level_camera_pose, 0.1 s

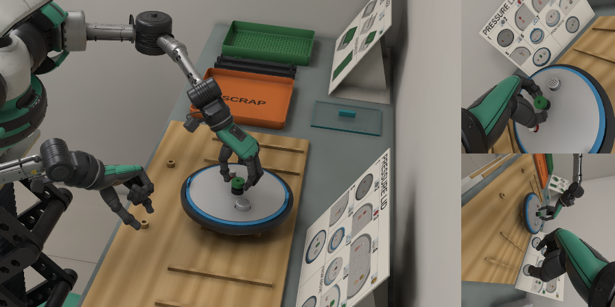R -117 932 1191, 60 76 -24, 37 -1 93, 24, tips 15 20 124, 15 74 126, 6 43 74, -10 40 66, -21 40 59. L 78 1033 1468, -1 100 0, -91 -1 42, 35, tips 15 -22 124, 24 -72 125, 7 -72 125, -10 -39 64, -21 -39 58. Base. Camera 1149, 3 55 84, 100 -6 0
R471733548560576476537499593024t500500500i500500500m500500500r500500500l500500500 L520758617499600500409499542035t500500500i500500500m500500500r500500500l500500500 B500500500

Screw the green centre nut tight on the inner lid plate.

Rm500501500r500500499l500500499 L519758616499600500400499496035t500501500i500499500r500499502
